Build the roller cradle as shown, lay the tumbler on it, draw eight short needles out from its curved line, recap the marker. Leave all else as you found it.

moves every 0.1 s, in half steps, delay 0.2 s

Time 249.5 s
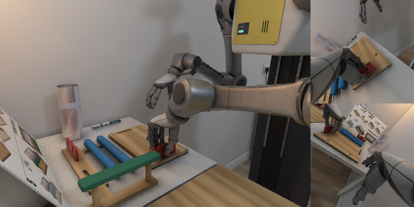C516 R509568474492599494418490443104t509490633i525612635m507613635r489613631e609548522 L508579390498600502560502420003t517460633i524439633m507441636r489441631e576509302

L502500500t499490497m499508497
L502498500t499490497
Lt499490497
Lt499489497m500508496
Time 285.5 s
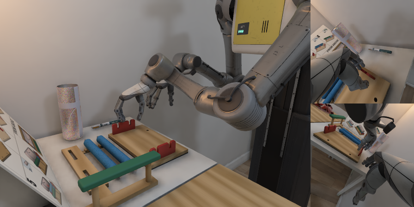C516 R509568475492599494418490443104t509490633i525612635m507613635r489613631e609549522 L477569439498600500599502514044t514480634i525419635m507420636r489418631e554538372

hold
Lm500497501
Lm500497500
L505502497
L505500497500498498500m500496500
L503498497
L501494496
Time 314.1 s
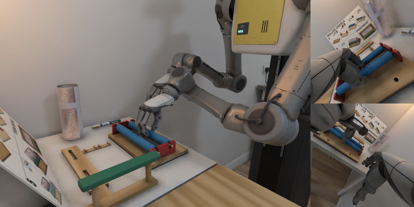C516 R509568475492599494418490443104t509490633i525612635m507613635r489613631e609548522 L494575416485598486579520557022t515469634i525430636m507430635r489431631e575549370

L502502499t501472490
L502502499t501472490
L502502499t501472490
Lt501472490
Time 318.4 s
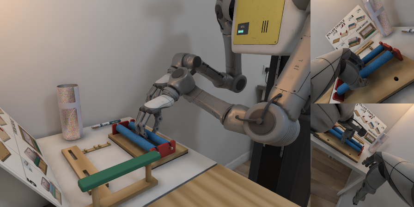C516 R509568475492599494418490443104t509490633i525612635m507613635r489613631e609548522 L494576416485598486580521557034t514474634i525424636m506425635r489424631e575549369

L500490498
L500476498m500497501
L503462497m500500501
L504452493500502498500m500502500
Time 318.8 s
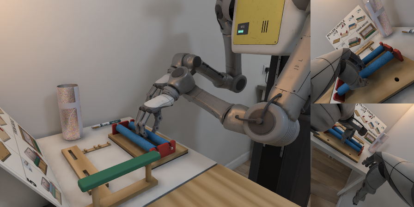C516 R509568475492599494418490443104t509490633i525612635m507613635r489613631e609549522 L494575416485598486580520557034t514474634i525424636m506423636r489424631e574549369

L499454485503508497500
L496462474505514497500t500501500i500499499m500500499r500498500e491490463
L495472464507518496500t499505500i500495499m500495499r500495500
L494478457508522494500t499507500i500493500m500493500r500493500
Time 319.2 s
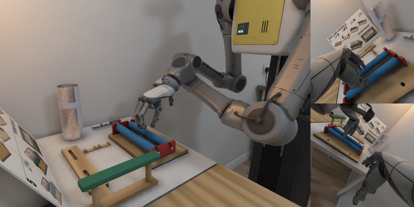C516 R509568475492599494418490443104t509490633i525612635m507613635r489613631e609548522 L493565414486598488582518554034t514474634i525424636m506424636r489424631e573548368

L495482453508524492500t499505500
L493482453510524494500
L494484455510524494500
L496484456508522494500e506480435
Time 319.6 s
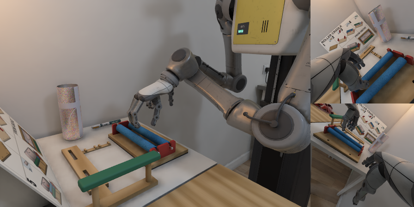C516 R509568474492599494418490443104t509490633i525612635m507613635r489613631e609548522 L491561405490599496591511540046t513481634i525418636m506418635r489417631e573546356

L494482455508522494500
L494482455510524494500
L496484458510524494500
L495486460507524496500
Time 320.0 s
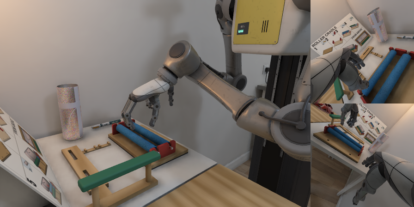C516 R509568474492599494418490443104t509490633i525612635m507613635r489613631e609548522 L490558395495600504597504524047t513481634i525417636m506417636r489417631e574542342

L497488462505524497500
L496492464504526499500
L496496466502526499500
L496498466502526499500
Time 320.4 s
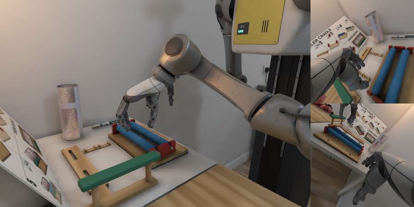C516 R509568474492599494418490443104t509490633i525612635m507613635r489613631e609548522 L489555387500600509600500505047t513481634i525417636m506417636r489417631e577536330

L496498466502524500500
L495498468502524500500
L497498468502526499500
L497498468502526499500
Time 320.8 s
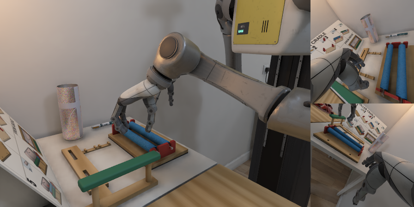C516 R509568474492599494418490443104t509490633i525612635m507613635r489613631e609548522 L488555380502599510599499485047t513481634i525417636m506417636r489417631e579530319

L497498468502526500500
L497498468502526500500
L497496468502526499500
L495496470502526499500
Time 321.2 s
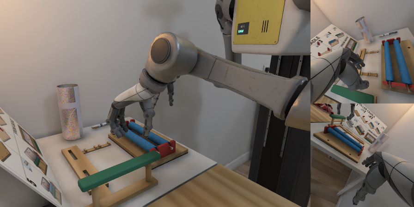C516 R509568474492599494418490443104t509490633i525612635m507613635r489613631e609548522 L487555373505599511594499465047t513481634i525417636m506417636r489417631e580522311

L495498470504526499500
L497498468504524499500
L497498468502524499500
L497498468502526499500
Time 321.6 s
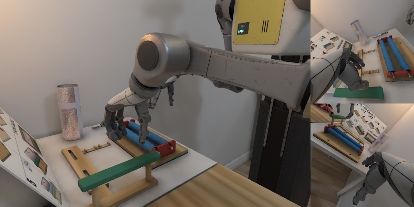C516 R509568474492599494418490443104t509490633i525612635m507613635r489613631e609548522 L486555366508599512585499447047t513481634i525417636m506417636r489417631e579513304

L497498468502526499500
L495496470502526499500
L495498470502524499500
L497502470502522499500
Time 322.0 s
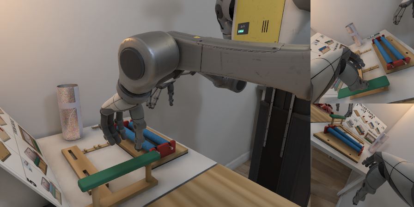C516 R509568474492599494418490443104t509490633i525612635m507613635r489613631e609548522 L485555359511599511573499432047t513481634i525417636m506417636r489417631e577506300

L498510473500518500500
L497516477500514500500
L498520481
L499516487
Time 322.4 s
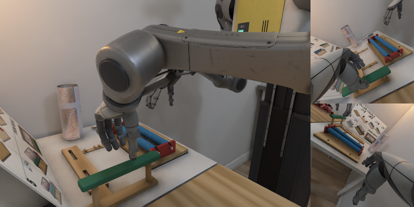C516 R509568474492599494418490443104t509490633i525612635m507613635r489613631e609548522 L484557353513599511561500421047t513481634i525417636m506417636r489417631e574502299

L501508494
L502502499500502500500
hold
hold
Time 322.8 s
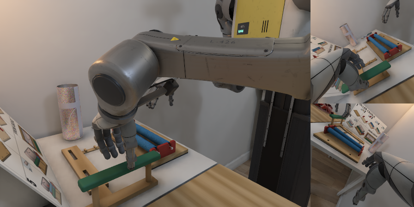C516 R509568474492599494418490443104t509490633i525612635m507613635r489613631e609548522 L483560350514598511560500420047t513481634i525417636m506417636r489417631e573503300

L501502502t500498500i500502500m500502500r500502500
L501506502t501497500
L501510502t500496500m500501500r500504500
L502514500498500500500t501489498i499506499m500503499r500505500
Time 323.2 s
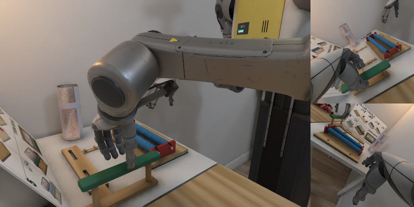C516 R509568474492599494418490443104t509490633i525612635m507613635r489613631e609548522 L483561350514598511559500419045t514480634i525418636m506418636r489418631e573503300

L502518500t500498500i500504500m500503500r500502500
L501516502t500498500m500502500r500503500
L501512502t500491498i500506499m500504499
L502508500t500500501i500501500m500502500
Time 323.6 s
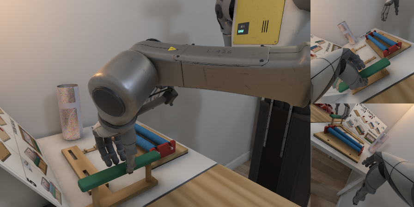C516 R509568474492599494418490443104t509490633i525612635m507613635r489613631e609548522 L483564350515598510559500419034t515473633i525423635m506421635r489422631e573505301

L502504500t500496499i499504499m500502499
Lt500491498i499507499m500503500r500505500
Lt501490498i499508499r500503500
Lt500495499i500505499r500505500
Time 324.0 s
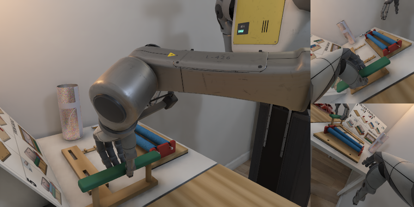C516 R509568474492599494418490443104t509490633i525612635m507613635r489613631e609548522 L483566350514598510559500419029t515470633i524426635m506424634r489424631e573506302

Lt500494499i500506499r500501500
Lt501484496i499511497m500504499r500503499
Lt502474491i498516495m500507498r500504499
Lt502473490i498517495
Lt502472490i498518495m500508498
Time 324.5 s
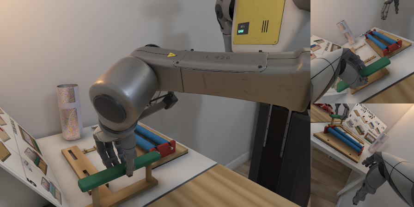C516 R509568474492599494418490443104t509490633i525612635m507613635r489613631e609548522 L483566350514598510559500419026t515469633i525427635m506426635r489427631e573506302

Lt502473490
Lt502473490i499519494r500504499
Lt502472489
Lt502472489
Lt502472489i498518494
Lt502473490
Lt502473490
Lt502473490
Lt502472490
Lt502472490
Lt502473490
L501496502t502473489
L501492502t502472489
L502488500t502472490
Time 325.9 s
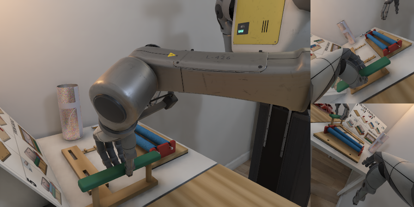C516 R509568474492599494418490443104t509490633i525612635m507613635r489613631e609548522 L483566350514598510559500419024t516468633i525428635m507428635r489428631e573506302

L502484500t502473490
L502482500t502473490
L503480503t502472490
L505478505t502472490
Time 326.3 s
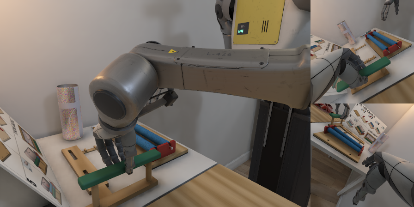C516 R509568474492599494418490443104t509490633i525612635m507613635r489613631e609548522 L483564350514598510559500419024t516468633i525428635m507428635r489428631e573505301

L505472505t502472490
L509462506500498500500t502472490
L512454511500496500500t502472489
L514456520500492500500t502472489
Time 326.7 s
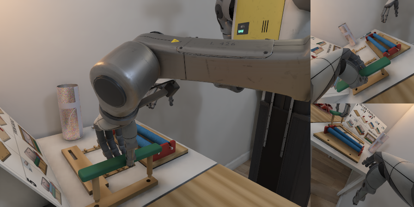C516 R509568474492599494418490443104t509490633i525612635m507613635r489613631e609548522 L484560351514598510559500419024t516468634i525428635m507428635r489428631e573503300

L514466528500488500500t502472490
L516478535500482498500t502472490e512498493
L515486541500478498500t502472490
L514492543500476500500t502472490
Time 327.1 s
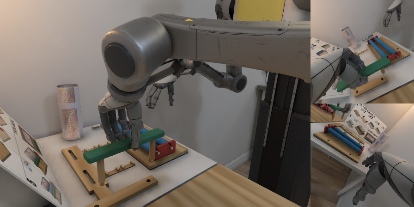C516 R509568474492599494418490443104t509490633i525612635m507613635r489613631e609548522 L486551354514599510564499423024t516468633i525428635m507428635r489428631e576500297

L516494543500474500500t502472490
L518494544500474500500t502472490
L518494546501476502500t502472490
L517494547501476502500t502472490
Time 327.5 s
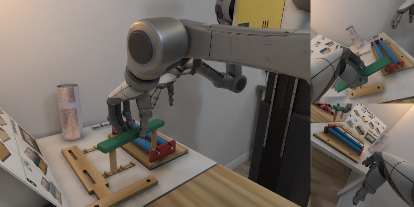C516 R509568474492599494418490443104t509490633i525612635m507613635r489613631e609549522 L489549363512598513577499436024t515468634i525428635m507428635r489428631e579503297

L518494546500476500500t502472490
L518494546500476500500t502472490m499508497
L518496546500474500500t502472490
L518494546498474500500t502472490
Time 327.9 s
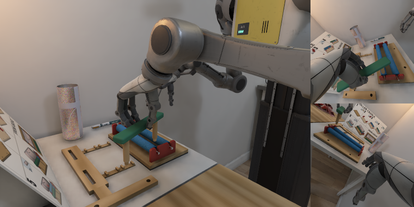C516 R509568474492599494418490443104t509490633i525612635m507613635r489613631e609549522 L493548373509598515588499452024t515468634i525428635m507428635r489428631e581511301

L518494544498476500500t502472490
L518492546500476500500t502472490
L516494545500476500500t502472490
L514496543500476500500t501472490
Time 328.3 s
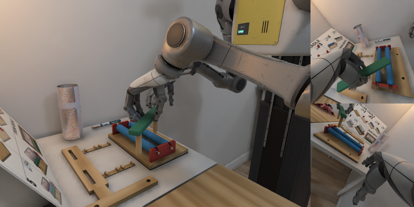C516 R509568474492599494418490443104t509490633i525612635m507613635r489613631e609549522 L496547382506598516595499470024t515468634i525428635m506428635r489428631e581520308

L515496541500476500500t501472490
L511498540500476500500t501472490
L509500537498474500500t501472490
L507502537498474500500t501472490
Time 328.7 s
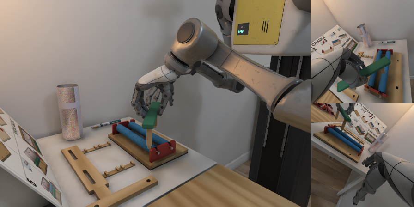C516 R509568474492599494418490443104t509490633i525612635m507613635r489613631e609549522 L499546391503598518599499489024t515468634i525428635m506428635r489428631e579529318

L507502539500476500500t501472490
L508500541500476500500t501472490
L508500541498476500500t501472490
L506500541498476500500t501472490
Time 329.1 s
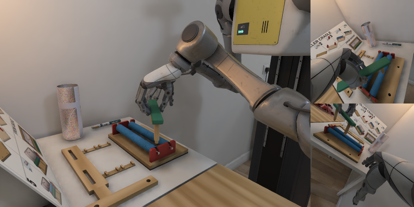C516 R509568474492599494418490443104t509490633i525612635m507613635r489613631e609549522 L500547399499598518600499508024t515468634i525428635m506428635r489428631e576536329

L507500539500476500500t501472490
L509500539500476500500t501472490
L509500539498474500500t501472490
L509500539498474500500t501472490
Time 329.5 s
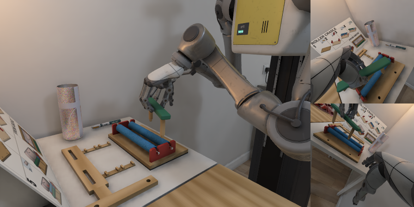C516 R509568474492599494418490443104t509490633i525612635m507613635r489613631e609549522 L502547408496598518596499527024t515468634i525428635m506428635r489428631e572541343

L509500539500476500500t501472490
L507500537500476500500t501473490
L508506535500478500500t501473490e528526595
L505518530500482500500t501472490e544528591
